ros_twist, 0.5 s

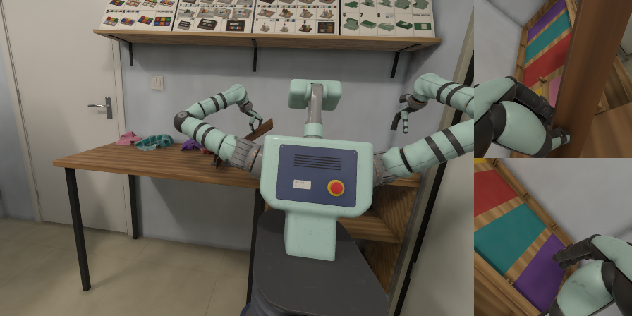R 412 -395 1048, 0 0 -100, 100 0 0, 81, tips 13 -10 103, 18 89 104, 3 89 105. L 481 218 978, 5 3 -100, -43 90 1, 0, tips 14 -33 104, 18 -45 105, 4 -45 105. Base. Camera -661 154 1158, 96 12 -27, 14 -99 6

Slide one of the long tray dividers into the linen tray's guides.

right_twist: {linear: {x: 0.000, y: 0.000, z: 0.000}, angular: {x: 0.00, y: 0.00, z: 0.00}}
right_gripper: {position: 0.081}
right_thumb: {thumb_x: 0.000, thumb_y: 0.000, thumb_z: 0.000}
right_index: {index_x: 0.000, index_y: 0.000, index_z: 0.000}
right_middle: {middle_x: 0.000, middle_y: 0.000, middle_z: 0.000}
left_twist: {linear: {x: -0.014, y: -0.043, z: 0.083}, angular: {x: -0.14, y: 0.29, z: 0.15}}
left_gripper: {position: 0.000}
left_thumb: {thumb_x: 0.000, thumb_y: 0.000, thumb_z: 0.000}
left_index: {index_x: 0.000, index_y: 0.000, index_z: 0.000}
left_middle: {middle_x: 0.000, middle_y: 0.000, middle_z: 0.000}
cmd_vel: {linear: {x: 0.000, y: 0.000}, angular: {z: 0.000}}
